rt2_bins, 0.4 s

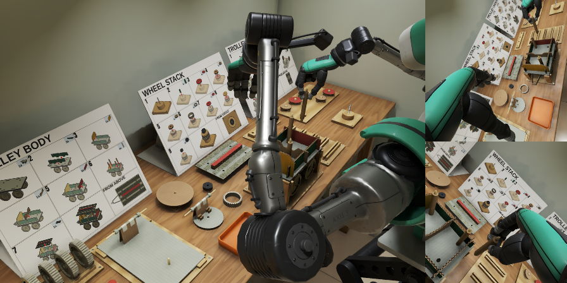R 496 -79 251, 8 11 -99, 82 56 13, 3, tips 13 36 124, 25 57 126, 6 51 124, -10 41 57, -22 41 51. L 320 310 414, 0 0 -100, -87 50 0, 96, tips 15 12 123, 21 -106 124, 4 -106 125, -13 -107 122, -28 -104 102. Base. Camera -204 829 812, 66 -51 -55, -61 -79 1

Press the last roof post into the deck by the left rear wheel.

0 83 152 107 132 129 128 255 129 129 128 128 128 128 128 128 128 128 128 128 128 128 128 128 128 128 128 128 128 0 128 128 128 128 128 128 128 128 128 128 128 128 128 128 128 128 128 128
